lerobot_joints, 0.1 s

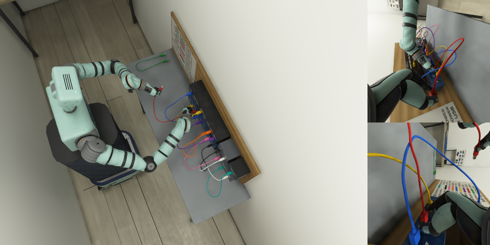R joints 52 40 -32 77 93 -57 -69, 651 -164 970, 70 3 -71, -3 100 1, 13, tips 13 21 104, 12 58 105, 6 35 60. L joints 58 22 -38 118 57 -111 21, 501 6 1082, 66 26 -71, -37 93 0, 3, tips 13 -29 104, 13 -51 106, 6 -38 52. Torso joints 284. Base. Camera 298 -740 2576, 16 31 -94, 91 -41 2
{"right_j1.pos": 51.7, "right_j2.pos": 40.3, "right_j3.pos": -32.2, "right_j4.pos": 76.7, "right_j5.pos": 93.0, "right_j6.pos": -56.8, "right_j7.pos": -69.3, "right_grip.pos": 16, "right_thumb_x.pos": 12.7, "right_thumb_y.pos": 20.8, "right_thumb_z.pos": 104.2, "right_index_x.pos": 12.4, "right_index_y.pos": 57.9, "right_index_z.pos": 105.5, "right_middle_x.pos": 5.6, "right_middle_y.pos": 35.3, "right_middle_z.pos": 59.9, "left_j1.pos": 58.1, "left_j2.pos": 21.9, "left_j3.pos": -38.2, "left_j4.pos": 117.8, "left_j5.pos": 57.4, "left_j6.pos": -110.6, "left_j7.pos": 20.8, "left_grip.pos": 4, "left_thumb_x.pos": 13.4, "left_thumb_y.pos": -28.5, "left_thumb_z.pos": 104.2, "left_index_x.pos": 13.5, "left_index_y.pos": -50.9, "left_index_z.pos": 105.6, "left_middle_x.pos": 5.8, "left_middle_y.pos": -38.1, "left_middle_z.pos": 52.2, "t1.pos": 283.6, "forward.pos": 0.0, "left.pos": 0.0, "turn_left.pos": 0.0}

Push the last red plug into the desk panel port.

{"right_j1.pos": 51.5, "right_j2.pos": 42.2, "right_j3.pos": -32.2, "right_j4.pos": 80.3, "right_j5.pos": 92.7, "right_j6.pos": -57.7, "right_j7.pos": -66.0, "right_grip.pos": 16, "right_thumb_x.pos": 12.5, "right_thumb_y.pos": 21.7, "right_thumb_z.pos": 104.2, "right_index_x.pos": 12.5, "right_index_y.pos": 55.6, "right_index_z.pos": 105.5, "right_middle_x.pos": 5.6, "right_middle_y.pos": 35.9, "right_middle_z.pos": 61.9, "left_j1.pos": 58.1, "left_j2.pos": 21.9, "left_j3.pos": -38.2, "left_j4.pos": 117.8, "left_j5.pos": 57.4, "left_j6.pos": -110.6, "left_j7.pos": 20.8, "left_grip.pos": 0, "left_thumb_x.pos": 15.1, "left_thumb_y.pos": -40.6, "left_thumb_z.pos": 100.1, "left_index_x.pos": 15.2, "left_index_y.pos": -38.4, "left_index_z.pos": 101.4, "left_middle_x.pos": 5.8, "left_middle_y.pos": -37.6, "left_middle_z.pos": 52.7, "t1.pos": 283.6, "forward.pos": 0.2, "left.pos": 0.0, "turn_left.pos": 0.0}
